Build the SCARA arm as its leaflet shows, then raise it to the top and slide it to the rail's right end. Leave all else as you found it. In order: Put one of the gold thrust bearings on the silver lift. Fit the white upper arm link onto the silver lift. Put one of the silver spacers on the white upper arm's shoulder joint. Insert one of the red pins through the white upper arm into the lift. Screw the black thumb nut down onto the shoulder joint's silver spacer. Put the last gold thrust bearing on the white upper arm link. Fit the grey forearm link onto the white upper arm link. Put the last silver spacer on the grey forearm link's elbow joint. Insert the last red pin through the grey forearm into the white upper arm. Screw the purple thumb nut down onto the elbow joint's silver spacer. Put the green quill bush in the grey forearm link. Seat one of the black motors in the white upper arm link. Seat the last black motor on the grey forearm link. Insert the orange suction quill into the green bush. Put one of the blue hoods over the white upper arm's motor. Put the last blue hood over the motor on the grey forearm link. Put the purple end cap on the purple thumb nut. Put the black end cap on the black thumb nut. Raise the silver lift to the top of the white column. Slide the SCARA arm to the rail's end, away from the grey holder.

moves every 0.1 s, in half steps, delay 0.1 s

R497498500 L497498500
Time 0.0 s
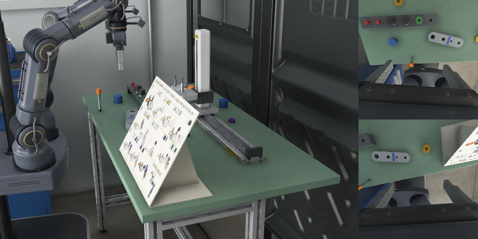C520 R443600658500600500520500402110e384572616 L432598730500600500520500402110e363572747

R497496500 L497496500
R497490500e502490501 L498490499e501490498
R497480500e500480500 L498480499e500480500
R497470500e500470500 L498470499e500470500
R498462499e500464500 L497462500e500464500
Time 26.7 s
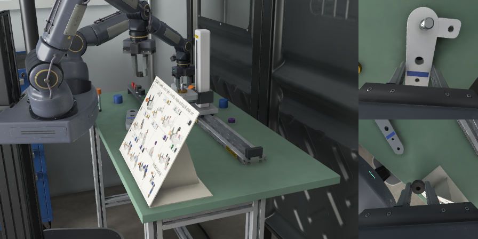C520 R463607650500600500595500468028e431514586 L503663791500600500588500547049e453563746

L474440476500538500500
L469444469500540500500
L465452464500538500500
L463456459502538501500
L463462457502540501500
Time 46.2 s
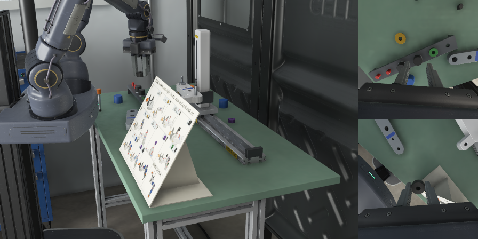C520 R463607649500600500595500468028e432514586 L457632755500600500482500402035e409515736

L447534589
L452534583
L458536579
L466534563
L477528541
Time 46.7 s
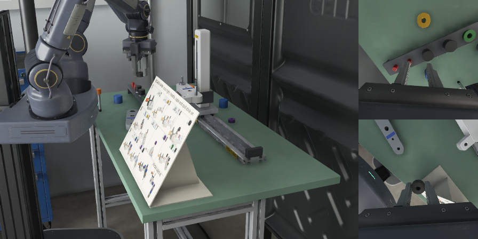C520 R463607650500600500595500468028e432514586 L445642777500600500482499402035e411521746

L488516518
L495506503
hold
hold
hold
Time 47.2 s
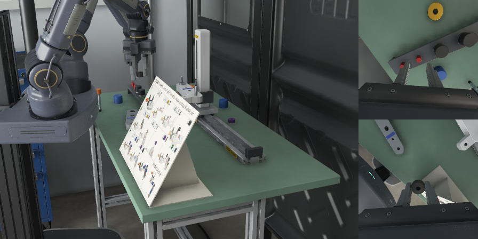C520 R463607649500600500595500468028e432514586 L443645781500600500482500402035e412523748

L500508497
L500520497
L500538497
L500546497
L500542497
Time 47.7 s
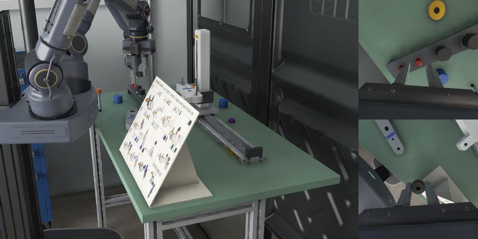C520 R463607650500600500595500468028e432514586 L444652780500600500482500402035e415527751

L498528499501500498500
L497514497
hold
hold
L498498499500500500471
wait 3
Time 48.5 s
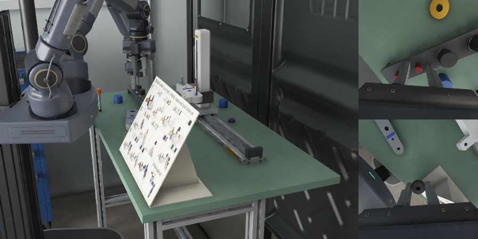C520 R463607650500600500595500468028e432514586 L444657780500600500482500402035e417529753

hold
hold
hold
hold
L498494499
L498484499
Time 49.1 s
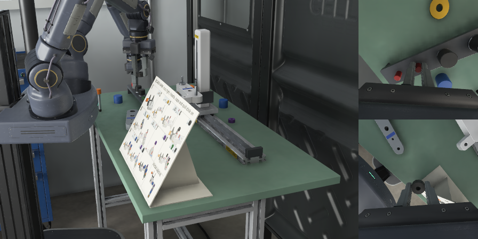C520 R463607650500600500595500468028e432514586 L444657780500600500482500402012e417529753

L498470499
L498454499
L500442497
L499434494
L501432486
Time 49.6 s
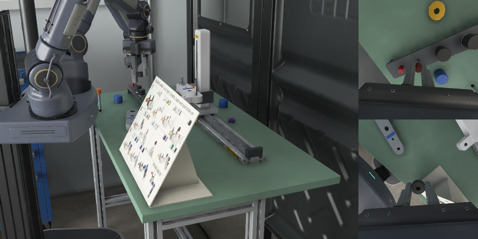C520 R463607650500600500595500468028e432514586 L444646780500600500482500402012e411522747

L506430461
L514432436
L518438416500504500500
L522450407500508500500
L526458400500512500500
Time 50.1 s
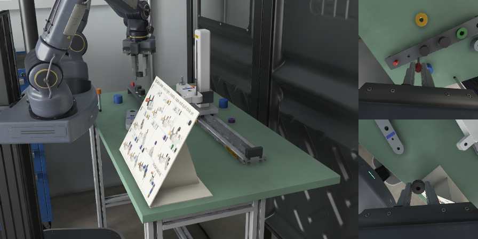C520 R463607649500600500595500468028e432514586 L447630766500600501480501402012e402512735

L529466399500514500500
L530470401499514502500
L533472400500514500500
L536474400500516500500
L538476401500516500500
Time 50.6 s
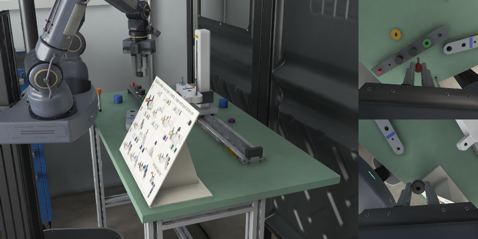C520 R463607650500600500595500468028e432514586 L456621740500600501468501405012e399510730

L540478401497516500500
L542480402497516500500
L546480403500514500500
L551480404500514500500
L554482407500516500500
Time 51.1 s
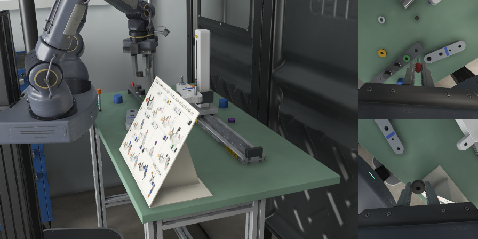C520 R463607649500600500595500468028e432514586 L467616715500600501455501411012e408510728

L558484408498516499500
L563486412498516499500
L568488418500516500500
L575490425500516500500
L583492434500516500500
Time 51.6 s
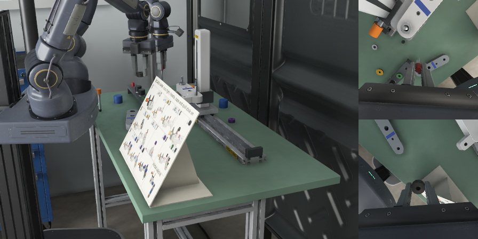C520 R463607649500600500595500468028e432514586 L484613693499600501442501418012e426515721

L586500452498514499500
L585506466500512497500e572542479
L560514484
L533516498
L510510503
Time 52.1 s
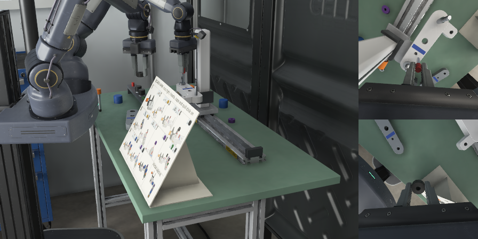C520 R463607649500600500595500468028e432514586 L504615683500600501435501424012e441524716

L502504501500500500500
hold
hold
L497498500
L496502502
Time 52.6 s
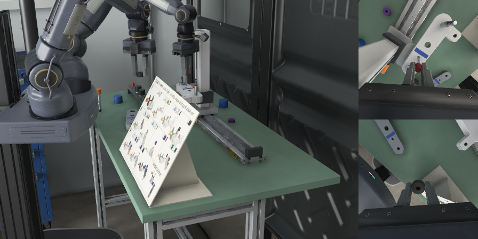C520 R463607649500600500595500468028e432514586 L505615684500600501435501424012e442524716

L496506502
L497510500
L498510499
L497510500
L497510500
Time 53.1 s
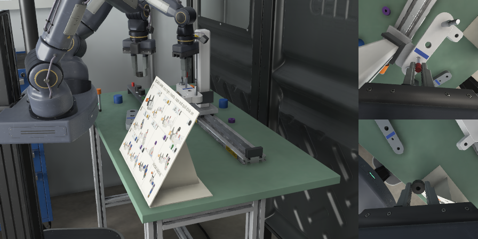C520 R463607649500600500595500468028e432514586 L505618684500600501435501424012e443525716

L497510500
L497510500
L497510500
L498510499
L498510499
